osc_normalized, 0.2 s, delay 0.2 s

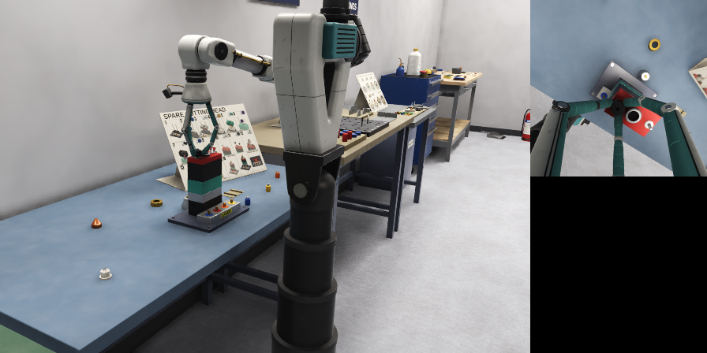R 438 -155 213, 0 0 -100, 9 -100 0, 20, tips 0 -18 199, 14 7 200, -14 8 199. Base. Camera -382 926 548, 46 -84 -29, -87 -49 3

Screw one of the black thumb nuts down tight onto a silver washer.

[0.002, 0.001, 0.005, 0.006, -0.001, 0.660, 0.69, 0.000, -0.029, 0.001, 0.027, 0.016, 0.000, -0.026, 0.012, 0.001, 0.000, 0.000, 0.000]
